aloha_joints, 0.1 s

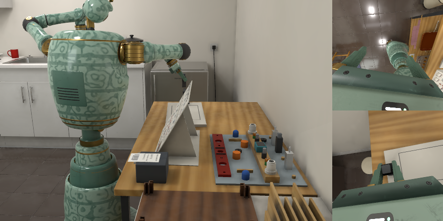R joints 93 34 -95 81 97 -121 -24, 603 -314 179, 22 -54 -81, -92 -38 0, 24. L joints 146 60 -116 115 158 -119 91, 394 295 369, 0 0 -100, 0 -100 0, 110. Torso joints 328. Base. Camera -1426 -1024 609, 89 37 -28, 38 -93 -2
[2.546, 1.053, -2.023, 2.003, 2.755, -2.070, 1.585, 1.00, 1.630, 0.591, -1.653, 1.412, 1.692, -2.119, -0.412, 0.22, 0.328, 0.000, 0.000, 0.000]

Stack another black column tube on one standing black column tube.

[2.546, 1.053, -2.024, 2.004, 2.755, -2.070, 1.585, 1.00, 1.616, 0.594, -1.651, 1.404, 1.667, -2.098, -0.429, 0.00, 0.328, 0.000, 0.000, 0.000]
